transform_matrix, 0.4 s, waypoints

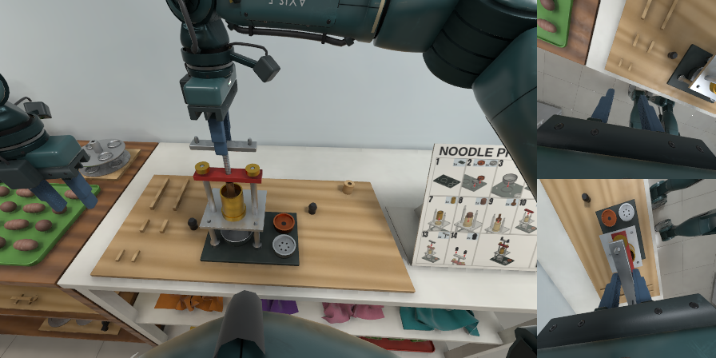R 453 43 314, 0 0 -100, -98 17 0, 22. L 401 311 243, 1 0 -100, 3 -100 0, 42. Base. Camera 112 -7 538, 73 -7 -68, -9 -100 0
right matrix: -0.173 -0.985 -0.003 0.453 -0.985 0.173 0.001 0.043 -0.001 0.003 -1.000 0.314; gripper: 0.022
left matrix: 1.000 0.028 0.008 0.401 0.028 -1.000 0.004 0.311 0.009 -0.003 -1.000 0.243; gripper: 0.042
base: 0.000 0.000 0.000

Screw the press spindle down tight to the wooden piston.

right matrix: -0.213 -0.977 -0.003 0.453 -0.977 0.213 0.001 0.043 0.000 0.003 -1.000 0.314; gripper: 0.016
left matrix: 1.000 0.028 0.008 0.401 0.028 -1.000 0.004 0.311 0.008 -0.003 -1.000 0.243
